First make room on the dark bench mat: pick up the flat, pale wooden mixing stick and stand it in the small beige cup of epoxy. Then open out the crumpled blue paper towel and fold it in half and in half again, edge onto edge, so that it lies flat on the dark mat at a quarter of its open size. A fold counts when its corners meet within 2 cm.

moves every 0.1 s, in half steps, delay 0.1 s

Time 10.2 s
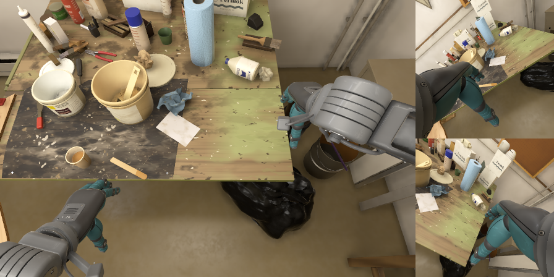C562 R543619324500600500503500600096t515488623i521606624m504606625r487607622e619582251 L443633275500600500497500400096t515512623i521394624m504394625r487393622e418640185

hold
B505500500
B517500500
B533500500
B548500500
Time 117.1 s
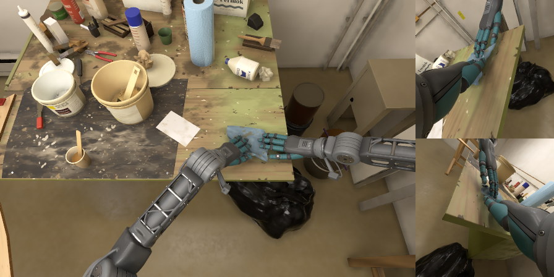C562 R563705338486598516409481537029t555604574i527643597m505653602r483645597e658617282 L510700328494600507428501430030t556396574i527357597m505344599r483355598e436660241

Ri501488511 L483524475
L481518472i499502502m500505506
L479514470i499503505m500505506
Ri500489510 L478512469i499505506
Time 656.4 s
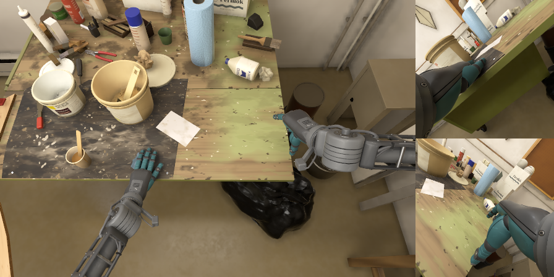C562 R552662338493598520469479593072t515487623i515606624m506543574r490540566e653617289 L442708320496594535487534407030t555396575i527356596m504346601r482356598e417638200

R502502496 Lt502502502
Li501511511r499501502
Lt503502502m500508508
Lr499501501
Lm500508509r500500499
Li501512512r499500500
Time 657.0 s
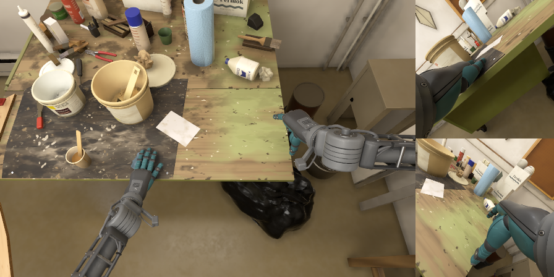C562 R552662338493598520469479593072t515487623i515606624m506543574r490540566e653617289 L442708320496594535487534407030t556396575i527356596m504346601r482356599e417638199

Lt502501501r499500500
Lr500499498
L501526484t502501500m500508508r500498497
L502522486t503502500
L501516489t502501500r500499497
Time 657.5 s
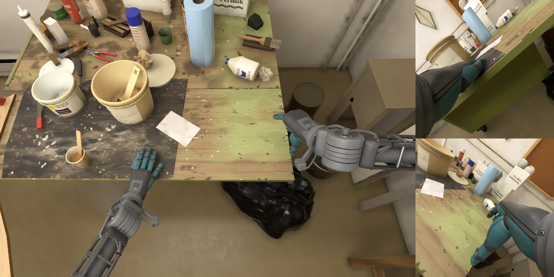C562 R552662338493598520469479593072t515487623i515606624m506543574r490540566e653617289 L442708320496594535486534407030t556397575i527356596m505346602r482355598e417638199

L502506493m500509508r499499497
L502498496t500499500r499498496
L503492500t498499499r499496493
L502486503m499507507r500497496
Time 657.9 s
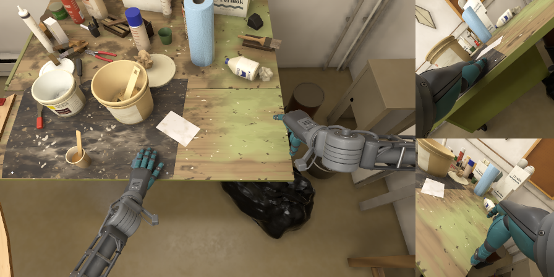C562 R552662337493598520469479593072t515487623i515606624m506543574r490540566e653617289 L442707320496594534487533407028t558398575i527359600m505350605r482356599e416636201

L502480503491500502500t500500499i500508507m499505505r500498498
L501476502491500502500t498499500i499507506m499502502r500498498
L500470500490500500500t499499500i499504503m500497498r500498497
L500466500490500500500t498499500i500498498m500493494r500498497
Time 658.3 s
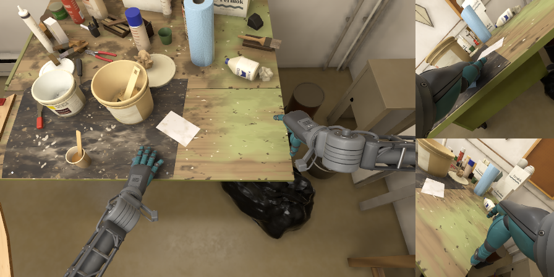C562 R552662337493598520469479593072t515487623i515606624m506543574r490540566e653617289 L442703321495595530487529405020t557397574i527367607m504356611r482354597e415633203

L500464500491498502500t501500500i500492493m501493493
L502464496491500502500t499500500i500491492m500495494r500498497
L505462491491502502500i500492492
L508456484490502500500t499500500
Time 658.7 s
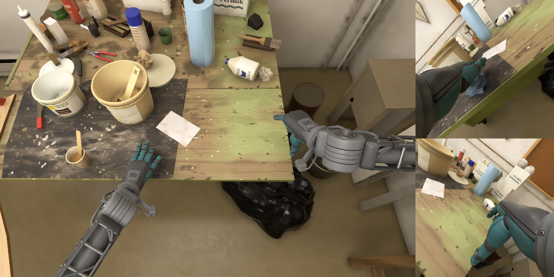C562 R552662337493598520469479593072t515487623i515606624m506543574r490540566e653617289 L442696320494597524487523404026t556396574i527362602m504348603r482355598e413627204

L515450473488504501500i500497497r500498498
L517444464488506501500
L519442460488508501500r500498497
L525442463488508501500r500498498
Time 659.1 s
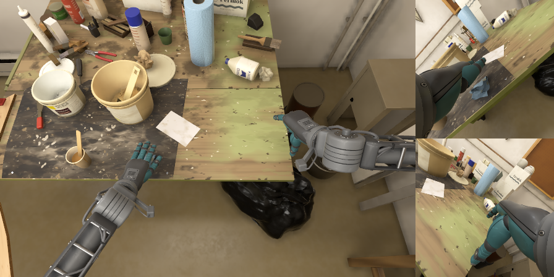C562 R552662337493598520469479593072t515487623i515606624m506543574r490540566e653617289 L445687315493598517484516403029t555396574i527356597m504347602r482354597e412617202

L536446472488512501500r500501500
L550450483488516501500r500501501
L563456494491520502500
L571458500491522502500
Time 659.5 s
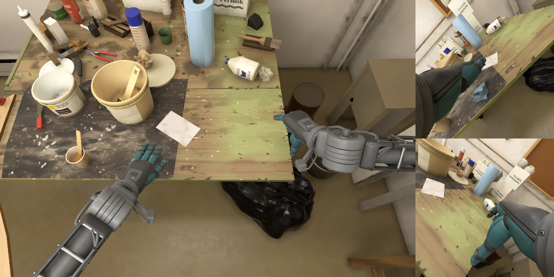C562 R552662337493598520469479593072t515487623i515606624m506543574r490540566e653617289 L451676309493599510476508403029t555396574i527356597m504347602r482355597e411608201

L575462502491524502500
L574464503491522502500
L561470503494518502500
L544478501496514501500
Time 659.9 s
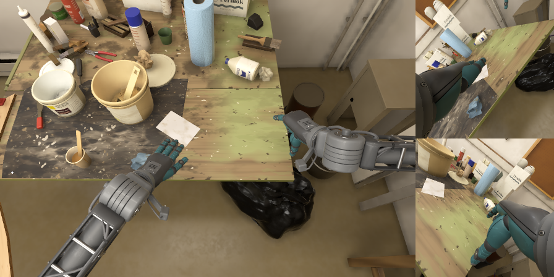C562 R552662337493598520469479593072t515487623i515606624m506543574r490540566e653617289 L466668308492600506461502408029t555396574i527356597m504347602r482355597e412622207

L521488501
hold
hold
hold
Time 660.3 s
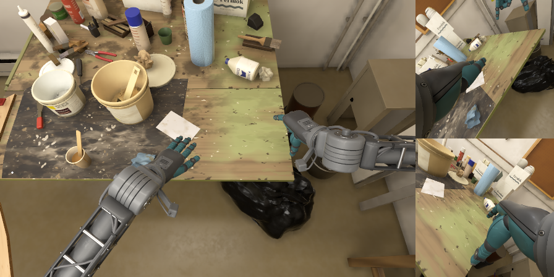C562 R552662337493598520469479593072t515487623i515606624m506543574r490540566e653617289 L471665309492600504455500411029t555396574i527356597m504347602r482355597e414627211

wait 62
L497504500
L480516503502496499500
L458532505504490499500
L435548508506484498500
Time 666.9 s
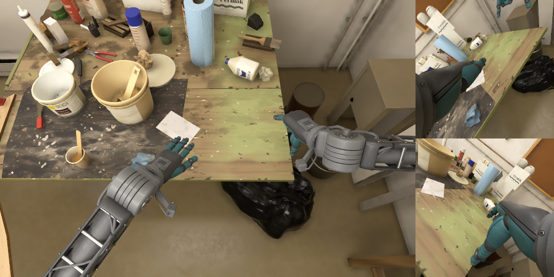C562 R552662337493598520469479593072t515487623i515606624m506543574r490540566e653617289 L468668309493600505458502409029t555396574i527356597m504347602r482355597e413625208

L423558509508482497500
L416564512509482498500
L419562513509482498500
L430558511506484498500
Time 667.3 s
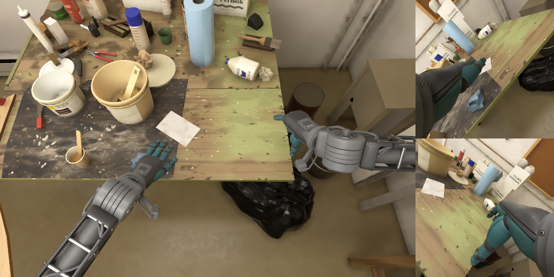C562 R552662337493598520469479593072t515487623i515606624m506543574r490540566e653617289 L454678311493599509468506405029t555396574i527356597m504347602r482355597e412618204

L443552514504486499500
L452550517503490500500
L459548516500492500500
L470544511500494500500
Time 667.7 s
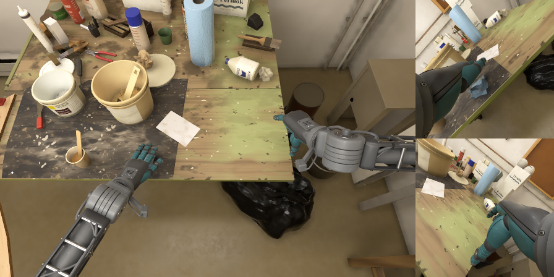C562 R552662337493598520469479593072t515487623i515606624m506543574r490540566e653617289 L442689315494599511477509403029t555396574i527356597m504347602r482355597e412620203

L482538506
L494536502
L498534501
L499534496
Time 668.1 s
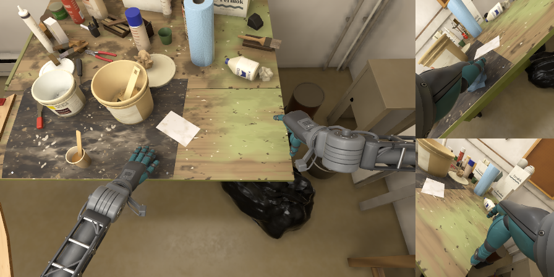C562 R552662337493598520469479593072t515487623i515606624m506543574r490540566e653617289 L439697316494599510479509403029t555396574i527356597m504347602r482355597e413625204

L497534490
L498536484
L498536484
L496538482498498501500m501501502
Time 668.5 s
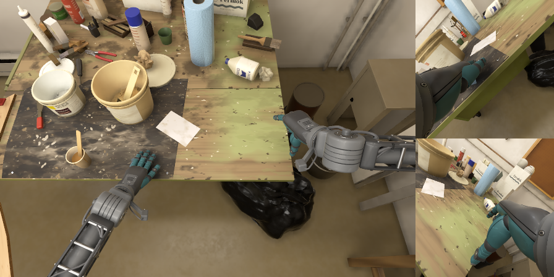C562 R552662337493598520469479593072t515487623i515606624m506543574r490540566e653617289 L439703314494599512479510403031t555396574i527355595m504345599r482355597e413628203

L497542480i500503503m501501502r500501501
L498538481i500505506m501505506
L499532483r500504505
L499528483i501507509m501508510r500506507
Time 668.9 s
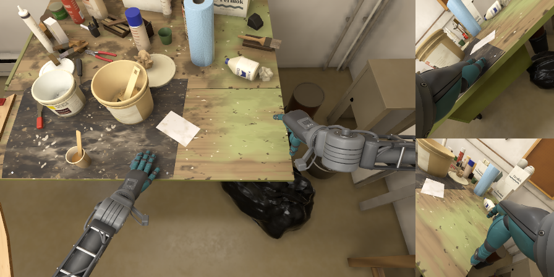C562 R552662338493598520469479593072t515487623i515606624m506543574r490540566e653617289 L438706314494598516479515403036t555396574i526350588m504340594r482351592e413627202

Li501508510m501510513r500507509
Lm501511514r500508509
Li501510512m501512514r500509510
Li501510512m501509512r500509510
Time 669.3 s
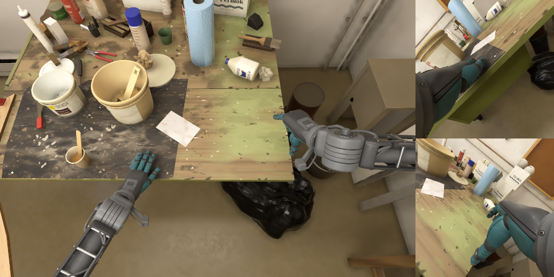C562 R552662338493598520469479593072t515487623i515606624m506543574r490540566e653617289 L438706314494598518479516404035t555396574i527351589m504341595r482352593e413627202

Li501511513m501510512r500509510
Li501511513m501513514r500509510
Li501511513m501514515r501510511
Li501512513m501514515
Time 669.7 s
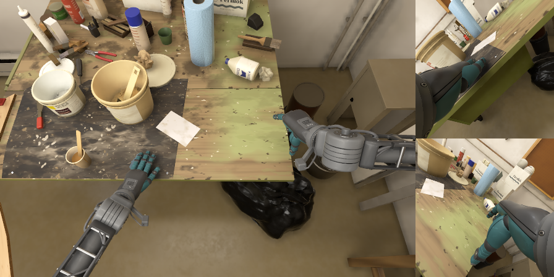C562 R552662338493598520469479593072t515487623i515606624m506543574r490540566e653617289 L439705314494598518479517404033t555396574i527353592m504343598r482354596e413627202

L498532478481498502500i501512513
Li501513514m501514515
Lm501514515
Li501514514
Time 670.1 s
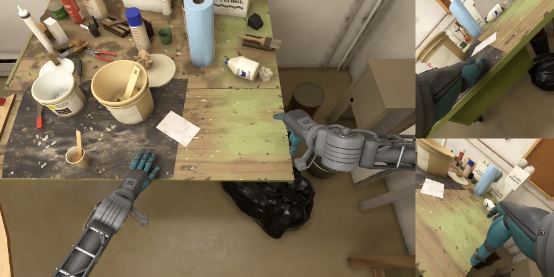C562 R551662338493598520469479593072t515487623i515606624m506543574r490540566e653617289 L438705315495598519478517404031t555396574i527354594m504345600r483356598e413627202

Li501515515m501513513r500508508
Li501515515
Li501515515
Li501516515m501514513r500507507
Li500516515m501514513r500506506
Li500516516m501515513
hold
Li500516516m501514513r500505505
Lr500504504
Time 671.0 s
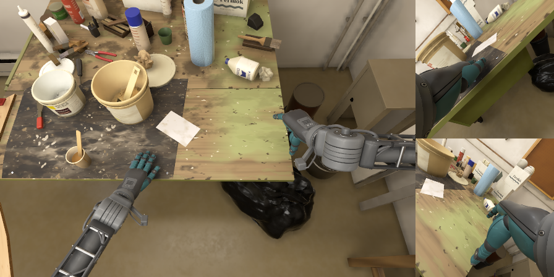C562 R551662338493598520469479593072t515487623i515606624m506543574r490540566e653617289 L439704315495598519478518404030t555396574i527355596m504347602r483357599e413627202

Li500518516m501514513
L499538476i500519516m501514514r500503504
Lr500503503
Li500517515m501515514
Lm501514513r500502502
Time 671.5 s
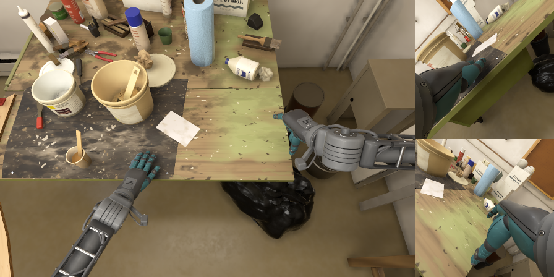C562 R551662338493598520469479593072t515487623i515606624m506543574r490540566e653617289 L439704315495598520478518404029t555396574i527356597m504347602r482357600e413626202

Lr500501501
hold
Lr500501500
Lm501513512r500501500
Lr500499500
Lr500499500
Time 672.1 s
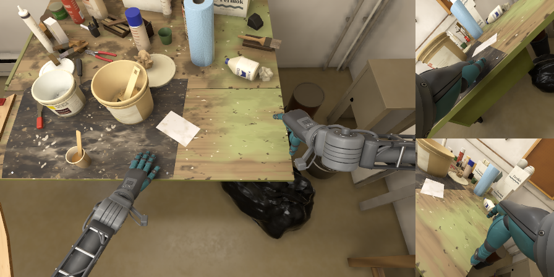C562 R551662338493598520469479593072t515487623i515606624m506543574r490540566e653617289 L439704315496598520478518404029t555396574i527356596m504347602r482357599e413626202

hold
Li501517515r500499498
Lr500498498
Lr500498497
Li501518516
Lr500498497
Lr500499497
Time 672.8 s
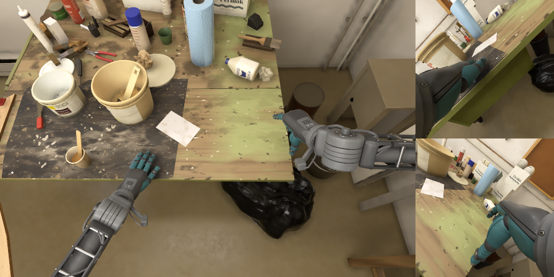C562 R551662338493598520469479593072t515487623i515606624m506543574r490540566e653617289 L439704315496598519478518404030t555396574i527356596m504347602r482356599e413626202

Li500518516r500498495
hold
Lr500497495
Li500519517r500500501
hold
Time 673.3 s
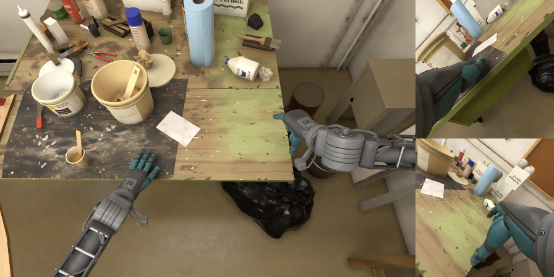C562 R551662338493598520469479593072t515487623i515606624m506543574r490540566e653617289 L439704315496598519479518404030t555396574i527356596m504346602r482354594e413626202

hold
hold
Li500520517
hold
hold
Li500520517m501514513
hold
Li500520518
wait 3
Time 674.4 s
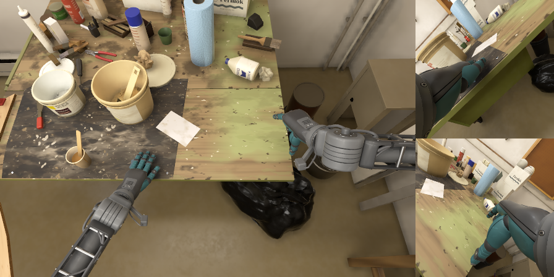C562 R551662338493598520469479593072t515487623i515606624m506543574r490540566e653617289 L439704315496598520478518404030t555396574i527356596m504347602r482355597e413626202

L498532478i500520517
L501526482m501513513
L500514487
L501506492
L502498496
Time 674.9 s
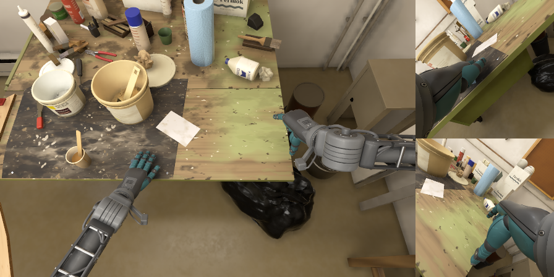C562 R552662338493598520469479593072t515487623i515606624m506543574r490540566e653617289 L439703315495598518479516404026t555396574i527359600m505350605r482355597e413626202

L502492499i500516513m501511510
L503486500i500516511
L501482502i499511508m500506505
L503476500i499506504m500502502
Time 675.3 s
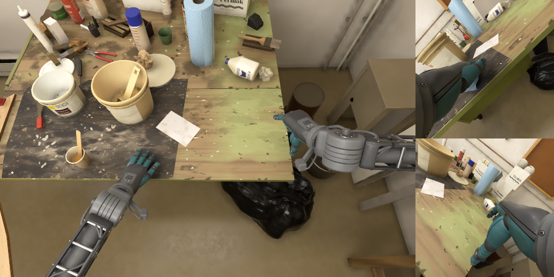C562 R552662337493598520469479593072t515487623i515606624m506543574r490540566e653617289 L439699316494599514479512403018t555396574i527369609m506357613r482355597e413627203

L503470500i499501501m499499498
L503464500498498501500i500493495m499492493
L504464499499494498500i500487490m499491491
L516466495498486497500i500487489m499492492
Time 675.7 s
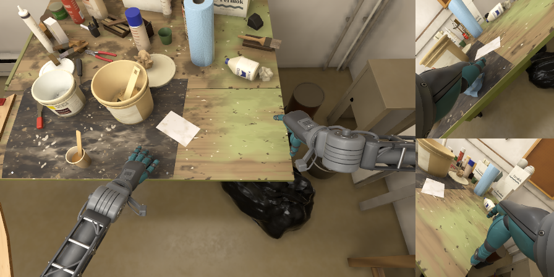C562 R552662337493598520469479593072t515487623i515606624m506543574r490540566e653617289 L440693316493599511480510402018t555396574i526371610m505354610r482355597e412623203

L529468492498476494500i500491492m500494493
L539470492499468493500i501493493
L543470490501464492500
L545470490501462492500e502510509
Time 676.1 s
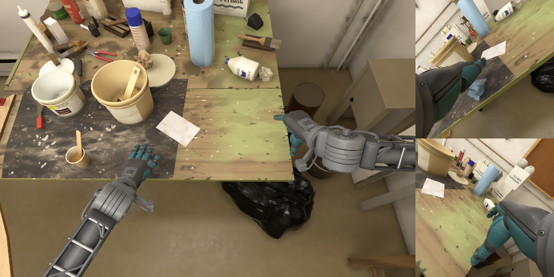C562 R552662337493598520469479593072t515487623i515606624m506543574r490540566e653617289 L445687314496600509498509400028t555396574i527358598m505347602r482355597e412623203

L545472490501462492500e504522512
L543478494501462492500e509544515
L540486496501462494500
L537492502500462497500
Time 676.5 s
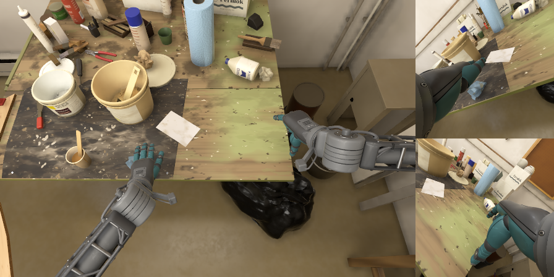C562 R552662337493598520469479593072t515487623i515606624m506543574r490540566e653617289 L453682313499600509521509403029t555396574i527356597m505347602r482355597e413627205

L535498506500462500500
L533500507500462500500
L533502507500462500500
L533500507500462500500
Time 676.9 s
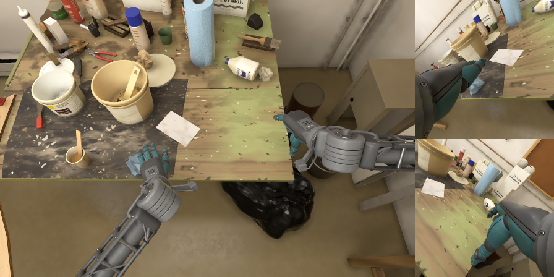C562 R552662337493598520469479593072t515487623i515606624m506543574r490540566e653617289 L460681313498600509546509412029t555396574i527356597m505347602r482355597e419642213

L533502507498462501500
L533502507498462501500
L535502506498462501500
L535500506500462500500
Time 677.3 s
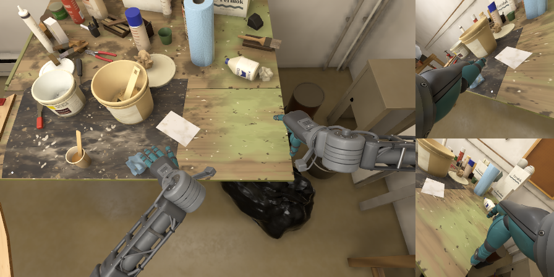C562 R552662337493598520469479593072t515487623i515606624m506543574r490540566e653617289 L466681315495600508568509427029t555396574i527356597m505347602r482355597e428654224

L533500507500464500500e544522557
L532498508500470500500e514480560
L519498505500478500500e485444555
L504498502500488500500e479448534
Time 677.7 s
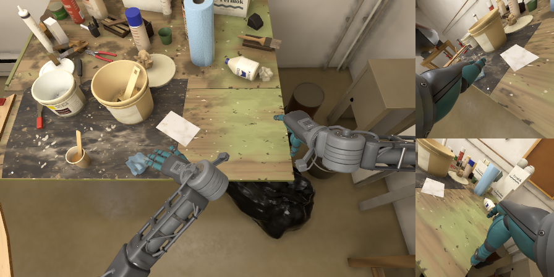C562 R552662337493598520469479593072t515487623i515606624m506543574r490540566e653617289 L473681316494600507584509446029t555396574i527356597m505347602r482355597e437658235

hold
hold
L502502499
L500500500500500500500
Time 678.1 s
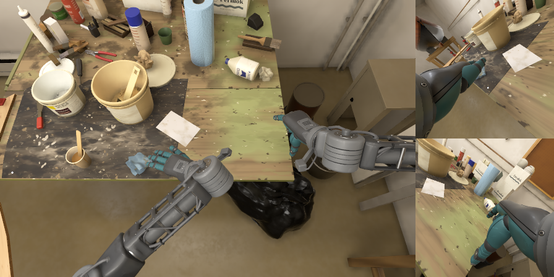C562 R552662337493598520469479593072t515487623i515606624m506543574r490540566e653617289 L474680316493600506587509451029t555396574i527356597m505347602r482355597e434652239

hold
L500500500
hold
hold
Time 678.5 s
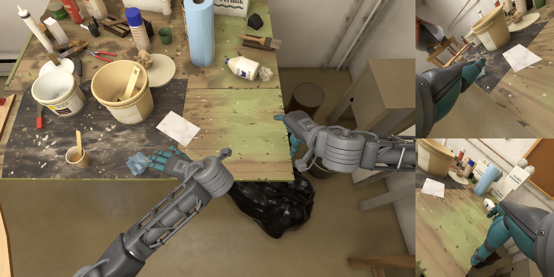C562 R552662337493598520469479593072t515487623i515606624m506543574r490540566e653617289 L474680316493600506587509451029t555396574i527356597m505347602r482355597e434652239

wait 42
L481506502500504500500
L462510504500510500500
L441516506498516501500
L434518506500520500500
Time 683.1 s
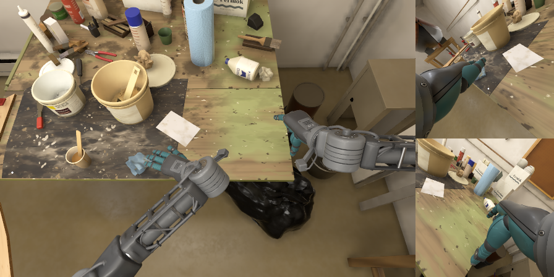C562 R552662337493598520469479593072t515487623i515606624m506543574r490540566e653617289 L471682316493600506585509448029t555396574i527356597m505347602r482355597e431651237

L429520507500520500500
L429520507500520500500
L432522507500518500500e464458454
L441524508502516499500
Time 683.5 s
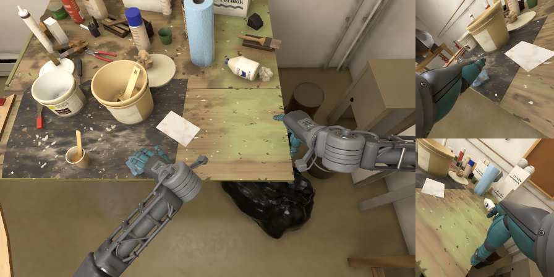C562 R552662337493598520469479593072t515487623i515606624m506543574r490540566e653617289 L457685318494600506577508437029t555396574i527356597m505347602r482355597e423644227

L459528509
L477534510500504500500
L490536510
L493536508
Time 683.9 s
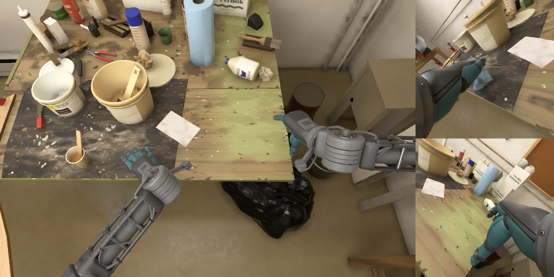C562 R552662337493598520469479593072t515487623i515606624m506543574r490540566e653617289 L448691320495600507572508432029t555396574i527356597m505347602r482355597e420640222

L496536501
L500534497
L506534495
L508534494
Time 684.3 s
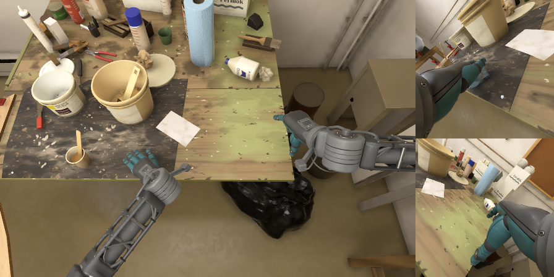C562 R552662337493598520469479593072t515487623i515606624m506543574r490540566e653617289 L448698320495600507572508431029t555396574i527356597m505347602r482355597e421643222

L511536491
L510534490
L513540487
L515542486i499503503m500503504r500502502
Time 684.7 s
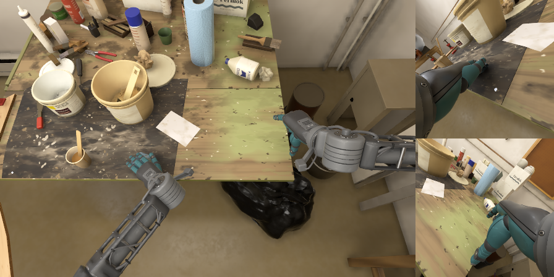C562 R552662337493598520469479593072t515487623i515606624m506543574r490540566e653617289 L449704319493599509572511432033t555396574i527353593m505342596r482353595e422646221

L512538486m500504505r500504504
L510534487i500507509m500506508r500504505
Li500509511r501507509
Li500511513m500508511r501508510
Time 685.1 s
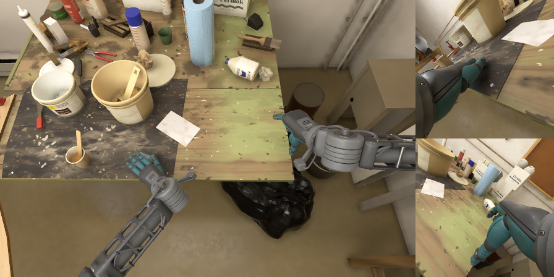C562 R551662338493598520469479593072t515487623i515606624m506543574r490540566e653617289 L449706319491599512572515432036t555396574i527350589m504340592r482350590e423647220

Li500513515m500509512r501509511
Li500514515m500510513r501510512
Li500514516m500511514
Li500515516m500513515
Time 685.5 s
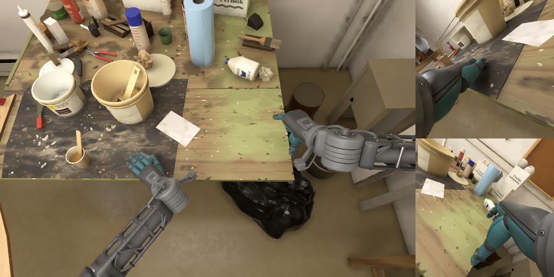C562 R551662338493598520469479593072t515487623i515606624m506543574r490540566e653617289 L449706320490599513572516433034t555396574i527352591m504341595r482351593e423647220

Li499515516m500514516r501509511
Li499516516m500515516r501510511
Li499516516m501515516
Li500516516m501516516r501510510
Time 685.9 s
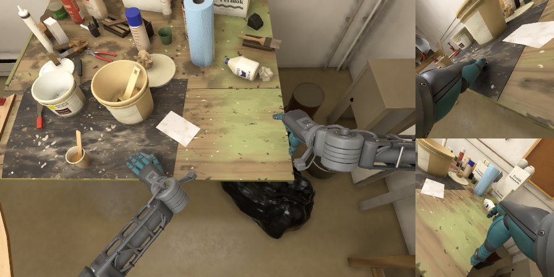C562 R551662338493598520469479593072t515487623i515606624m506543574r490540566e653617289 L449705320489598513572517433032t555396574i527354594m504343598r482353596e423647220

Lm501515515
Li499516515
Lm501515515
Li499516515m501516515
Lr502508508
hold
Lm501516515
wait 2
Lr502507507
Lm501516515
Lr502506507
Lm501517515r501506506
hold
Lr501506506
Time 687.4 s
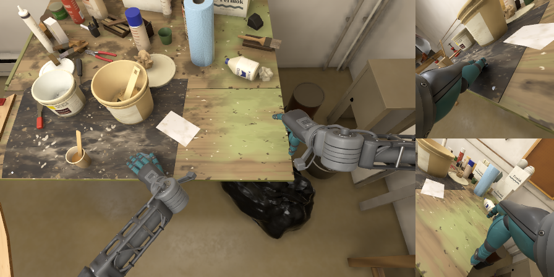C562 R551662338493598520469479593072t515487623i515606624m506543574r490540566e653617289 L448704320489598514572518433029t555396574i527357597m504346601r482356599e423647220

L515534481m501517516
L514530482r501505505
L512520486
L509512488
L505506491i499513512
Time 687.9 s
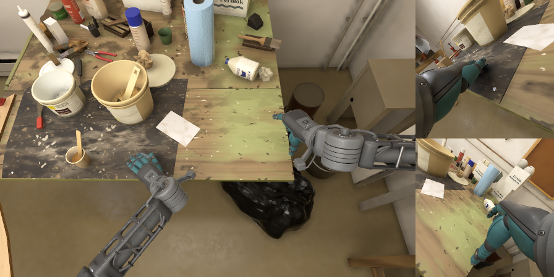C562 R551662338493598520469479593072t515487623i515606624m506543574r490540566e653617289 L448704320489599513572517433028t555396574i527358599m505347603r483357600e422646220

L502500493i499511510
L500494497i499509507r500499500
L499490498i499506505m500510509r500496496
L498486501m499507506r499495495
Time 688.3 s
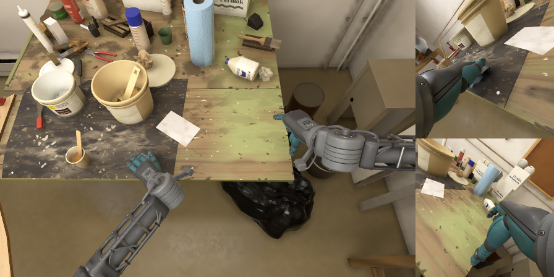C562 R552662337493598520469479593072t515487623i515606624m506543574r490540566e653617289 L448701320492599510572513432022t555396574i526365605m505353609r483360603e422645221

L498480501i499500500m499504503
L498476501i500494495m499502501e492482503
L498472501i501490490m500496496r500500499
L499470498i501492492m500490491
